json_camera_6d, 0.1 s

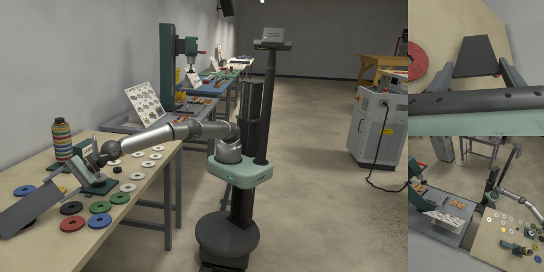R -495 180 942, -70 56 -44, -59 -80 -10, 76. Base. Camera 601, 3 -94 -33
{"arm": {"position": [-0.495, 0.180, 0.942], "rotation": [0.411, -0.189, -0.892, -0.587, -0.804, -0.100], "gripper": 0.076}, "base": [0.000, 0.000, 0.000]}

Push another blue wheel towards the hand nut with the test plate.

{"arm": {"position": [-0.492, 0.179, 0.937], "rotation": [0.491, -0.071, -0.868, -0.509, -0.832, -0.220], "gripper": 0.066}, "base": [0.000, 0.000, 0.000]}
